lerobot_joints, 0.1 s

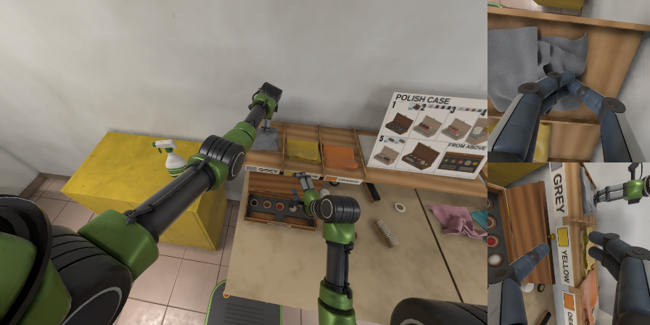R joints -2 -13 134 14 -97 -9, 505 -133 1170, 85 34 -41, 43 0 90, 52, tips 0 -35 145, 12 34 147, -12 34 147. L joints -18 61 32 -14 -56 -158, 806 6 1160, -2 1 -100, 100 0 -2, 0, tips 0 6 145, 12 -1 146, -12 -5 147. Torso joints 814. Base. Camera 108 10 1811, 59 9 -80, 14 -99 0
{"right_j1.pos": -2.5, "right_j2.pos": -13.3, "right_j3.pos": 134.3, "right_j4.pos": 14.4, "right_j5.pos": -97.5, "right_j6.pos": -9.0, "right_grip.pos": 42, "right_thumb_x.pos": 0.0, "right_thumb_y.pos": -35.3, "right_thumb_z.pos": 145.3, "right_index_x.pos": 11.5, "right_index_y.pos": 34.3, "right_index_z.pos": 146.8, "right_middle_x.pos": -11.5, "right_middle_y.pos": 34.2, "right_middle_z.pos": 146.6, "left_j1.pos": -18.2, "left_j2.pos": 60.6, "left_j3.pos": 32.5, "left_j4.pos": -13.9, "left_j5.pos": -56.1, "left_j6.pos": -158.3, "left_grip.pos": 0, "left_thumb_x.pos": 0.0, "left_thumb_y.pos": 6.4, "left_thumb_z.pos": 145.1, "left_index_x.pos": 11.5, "left_index_y.pos": -1.1, "left_index_z.pos": 146.2, "left_middle_x.pos": -11.5, "left_middle_y.pos": -4.6, "left_middle_z.pos": 146.5, "t1.pos": 814.3, "forward.pos": 0.0, "left.pos": 0.0, "turn_left.pos": 0.0}

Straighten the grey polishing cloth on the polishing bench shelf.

{"right_j1.pos": -2.5, "right_j2.pos": -13.4, "right_j3.pos": 134.3, "right_j4.pos": 14.4, "right_j5.pos": -97.5, "right_j6.pos": -9.0, "right_grip.pos": 42, "right_thumb_x.pos": 0.0, "right_thumb_y.pos": -35.5, "right_thumb_z.pos": 145.3, "right_index_x.pos": 11.5, "right_index_y.pos": 34.4, "right_index_z.pos": 146.7, "right_middle_x.pos": -11.5, "right_middle_y.pos": 34.3, "right_middle_z.pos": 146.6, "left_j1.pos": -18.0, "left_j2.pos": 61.7, "left_j3.pos": 29.2, "left_j4.pos": -14.2, "left_j5.pos": -53.0, "left_j6.pos": -157.7, "left_grip.pos": 0, "left_thumb_x.pos": 0.0, "left_thumb_y.pos": -1.0, "left_thumb_z.pos": 141.8, "left_index_x.pos": 11.5, "left_index_y.pos": 4.5, "left_index_z.pos": 143.5, "left_middle_x.pos": -11.5, "left_middle_y.pos": 1.2, "left_middle_z.pos": 144.1, "t1.pos": 814.2, "forward.pos": 0.0, "left.pos": 0.1, "turn_left.pos": 0.0}
